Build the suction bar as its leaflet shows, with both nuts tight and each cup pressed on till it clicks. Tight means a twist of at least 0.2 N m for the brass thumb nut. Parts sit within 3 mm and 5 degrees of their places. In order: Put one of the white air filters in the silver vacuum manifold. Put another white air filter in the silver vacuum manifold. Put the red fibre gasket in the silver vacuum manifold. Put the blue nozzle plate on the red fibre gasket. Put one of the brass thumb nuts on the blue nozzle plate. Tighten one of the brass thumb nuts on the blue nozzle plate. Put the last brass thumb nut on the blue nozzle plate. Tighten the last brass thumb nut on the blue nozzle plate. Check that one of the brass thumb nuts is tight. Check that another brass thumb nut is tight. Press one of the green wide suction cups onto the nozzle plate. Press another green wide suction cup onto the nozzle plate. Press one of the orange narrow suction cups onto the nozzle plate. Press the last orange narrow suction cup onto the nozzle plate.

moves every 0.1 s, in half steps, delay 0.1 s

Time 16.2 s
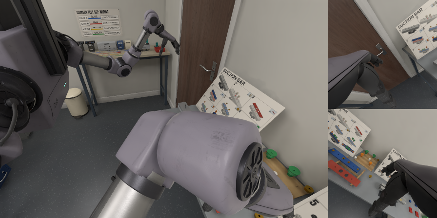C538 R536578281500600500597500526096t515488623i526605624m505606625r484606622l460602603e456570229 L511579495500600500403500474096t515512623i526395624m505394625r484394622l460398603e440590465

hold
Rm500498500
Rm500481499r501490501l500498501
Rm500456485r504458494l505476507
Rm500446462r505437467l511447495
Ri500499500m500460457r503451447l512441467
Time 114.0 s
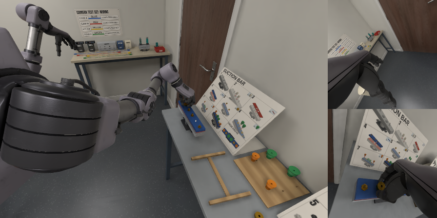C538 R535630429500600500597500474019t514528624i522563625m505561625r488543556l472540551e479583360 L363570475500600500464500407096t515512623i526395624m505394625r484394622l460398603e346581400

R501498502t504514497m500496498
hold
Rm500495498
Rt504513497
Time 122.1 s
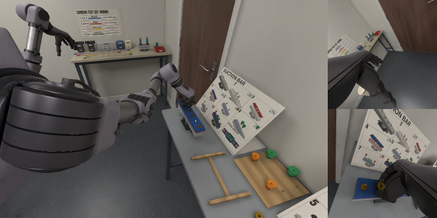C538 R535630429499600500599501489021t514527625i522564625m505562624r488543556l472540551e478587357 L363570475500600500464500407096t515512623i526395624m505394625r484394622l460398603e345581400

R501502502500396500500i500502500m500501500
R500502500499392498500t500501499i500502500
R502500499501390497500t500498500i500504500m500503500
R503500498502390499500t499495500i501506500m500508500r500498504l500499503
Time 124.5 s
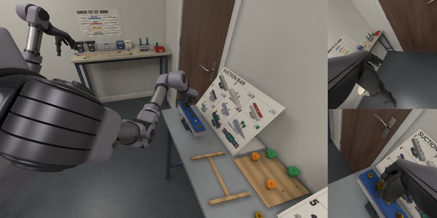C538 R535630429498600500589501546018t514529624i522563625m505561624r488541557l473539553e478599346 L363570475500600500464500407096t515512623i526395624m505394625r484394622l460398603e346581400

R503500505498608497500t504511497
R503500505499600498500t503510498r500501499l500501499
R502498503499570498500t502505499i500499499m500499499
R504498502499528498500t500501500i500501500m500499499r500499501l500500501
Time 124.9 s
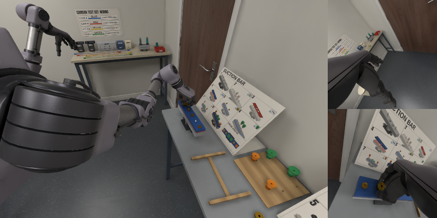C538 R535630429499600500598501478020t513528624i522563625m505562625r488543556l472540551e479584359 L363570475500600500464500407096t515512623i526395624m505394625r484394622l460398603e346581400

R502500503499472498500t501500500m500500499r500499501l500499501
R501500502500426500500t501500500
R500500500500402500500t501500500i500502500m500501500
R500500500500392500500t500499500i500503500m500501500
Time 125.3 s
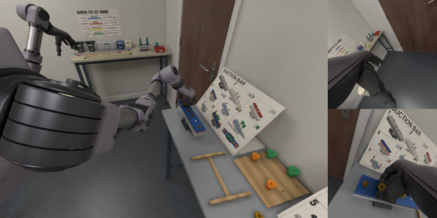C538 R535630429499600500597501523023t514526624i522564625m505563625r488542556l473539552e477595351 L363570475500600500464500407096t515512623i526395624m505394625r484394622l460398603e346581400

R500500500500392500500t500495499i501506500m500507500r500500502l500500501
R501500497502390499500t501495499m500507500r500499505l500499504
R501500497502392499500t501497500i500504501r500499505l500499505
R499500498501390502500t501500500m500502500r500499506l500499505
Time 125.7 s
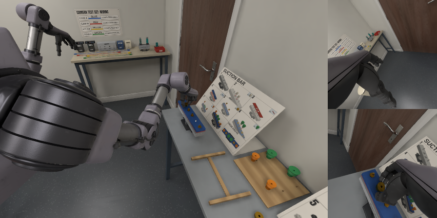C538 R535630429501600500550500587034t515521624i523570625m505570625r489541561l473538556e484603340 L363570475500600500464500407096t515512623i526395624m505394625r484394622l460398603e346581400

R500498500499390503500i500501500
R500498500499392503500i500499500r500500504l500500502
R500500500499390503500t500504501i500495500m500497501
R502498499499388503500m500496501
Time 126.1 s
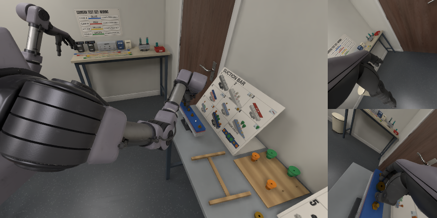C538 R535630429501600499480501598033t515522624i523570625m505571625r489540566l473538559e496599340 L363570475500600500464500407096t515512623i526395624m505394625r484394622l460398603e345581400

R501498497502418503500t500504500i499494500m500495500
R499498498502462503500t500506500m500496500
Rt500505499i500497499m500498499
R499500498498502501500t501515496i499493497m500494497r500500498l500500498
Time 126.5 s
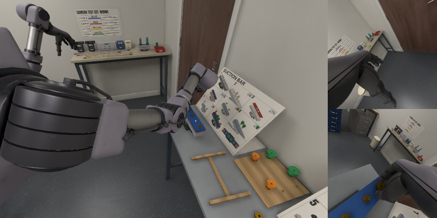C538 R535630429500600501436500577022t515528625i522565626m505564625r489540566l473538559e505585347 L363570475500600500464500407096t515512623i526395624m505394625r484394622l460398603e346581400

R500500500498532501500t503523492i499488496m500490496r500500497
R501500502498576501500t503523492i499487496m500490496r500500497l500500497
R498500501500602500500t503523491i499486495r500500497
R498500501502610499500t504524491i499485495m500491496r500500497l500500498
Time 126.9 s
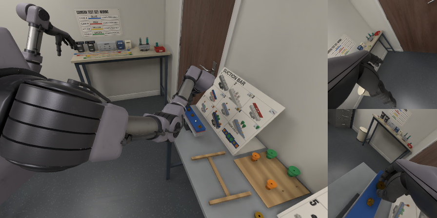C538 R535630429500600499478501598017t514531624i522564625m505561624r489540563l473538556e499596341 L363570475500600500464500407096t515512623i526395624m505394625r484394622l460398603e346581400

R499500503502612499500t504522492i499486496m500492497r500500497l500500498
R501500504500608500500t504521493i499487496r500500497l500500498
R501500504499612498500t504520494i499488497m500494498r500501497l500501498
R501500504499612498500t504518495i499491498m500496499r500501497l500501498
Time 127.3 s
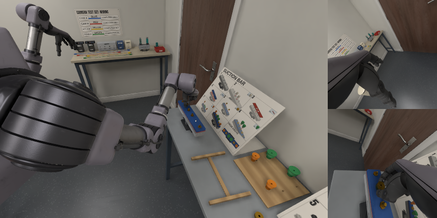C538 R535630429499600500559501581017t514530624i522563625m505560624r488541559l473538554e483602341 L363570475500600500464500407096t515512623i526395624m505394625r484394622l460398603e346581400

R501500504499610498500t503515495i499492498m500497499l500501498
R502500503499610498500t503513496i500494498m500499500r500501498l500501498
R502500503498608497500t503510497i500495498m500500501
R503500505496602498500t504510498i500497499r500501499l500501499
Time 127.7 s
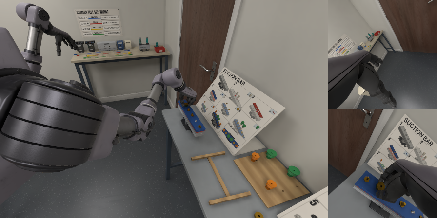C538 R535630429499600501599501512019t513528624i522562625m505561624r488542556l472539551e477594352 L363570475500600500464500407096t515512623i526395624m505394625r484394622l460398603e346581400

R502500503499582498500t505512497i500496499m500499499
R504498502499540498500t505515496i500495499m500497498
hold
R504498502t505516495i499494498m500496498
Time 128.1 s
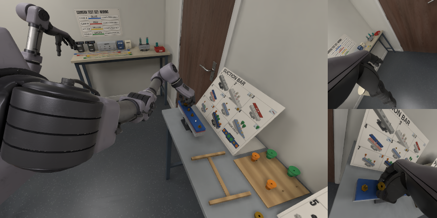C538 R535630429500600500597500475019t513528624i522563625m505562624r488543556l472540551e479583360 L363570475500600500464500407096t515512623i526395624m505394625r484394622l460398603e346581400

Rt506517495
R501498502500500500500
Rt505516496i499493498
hold
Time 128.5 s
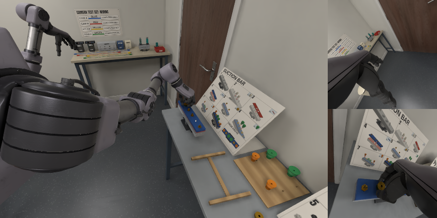C538 R535630429500600501597500475019t514529624i522563625m505562624r488543556l472540551e479583360 L363570475500600500464500407096t515512623i526395624m505394625r484394622l460398603e346581400

hold
R504498502500498500500t503510498i500495499m500497499
R505500504500490500500t501502500i500499500m500499500
R505500504498454501500t500499500i500501500m500501500
R502500503497416499500
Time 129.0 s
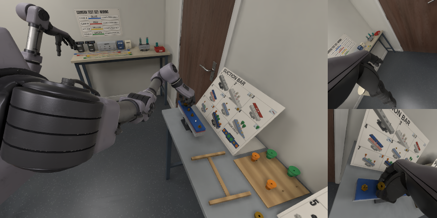C538 R535630429499600501598501482021t514527624i522563625m505562625r488543556l472540551e478587357 L363570475500600500464500407096t515512623i526395624m505394625r484394622l460398603e346581400

R500500500499396498500i500502500m500501500
R501500497500392500500t500500499i500502500m500501500
R501500497500392500500t500497499i500504500m500504500
R502500499502390499500t500495500i501506500m500506500r500499504l500499503
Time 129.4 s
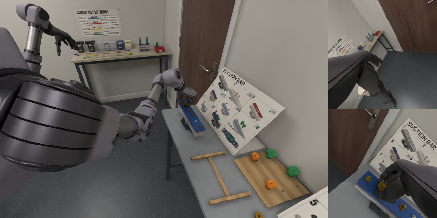C538 R535630429499600499583501555024t515526624i522565625m505564625r488543556l472540551e479601344 L363570475500600500464500407096t515512623i526395624m505394625r484394622l460398603e345581400

R499500498501388502500m500506500r500498506l501498505
R499500498501388502500t500499500r500497507l501498506
R502498499501390502500r500499505l500499505
R502498499501390502500t500502500i500499500r500500505l500500504
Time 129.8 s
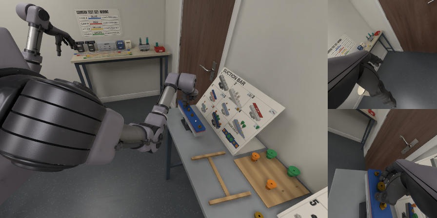C538 R535630429501600499515501599034t515522624i523571625m505571625r489540563l473538557e493600339 L363570475500600500464500407096t515512623i526395624m505394625r484394622l460398603e345581400

R502500499501390502500t500504500i500496500m500496500
R502498499499394503500
R499498498499430503500t500504500i500496500
R499498498501472502500i500496500m500497501
